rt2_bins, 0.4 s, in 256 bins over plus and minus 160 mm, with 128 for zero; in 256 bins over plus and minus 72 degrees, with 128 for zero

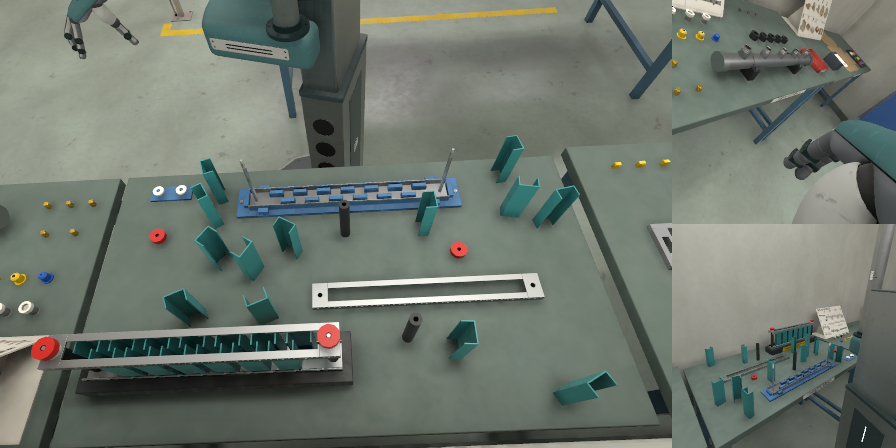R 370 237 230, -1 1 -100, 82 57 0, 96, tips 15 -12 123, 21 106 124, 4 106 125. Base. Camera -377 858 773, 17 -47 -86, -96 -27 -4

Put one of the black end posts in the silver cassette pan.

0 128 129 128 128 128 128 0 128 128 128 128 128 128 128 128 128 84 124 145
